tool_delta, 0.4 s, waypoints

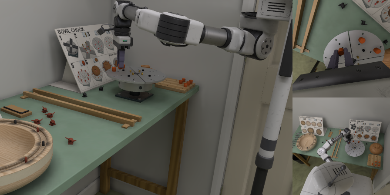R -83 312 1331, 1 100 1, -30 0 95, 18. Base. Camera 468, 3 32 95, 100 -8 0

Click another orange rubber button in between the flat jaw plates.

R510496513501499500482 B499500500
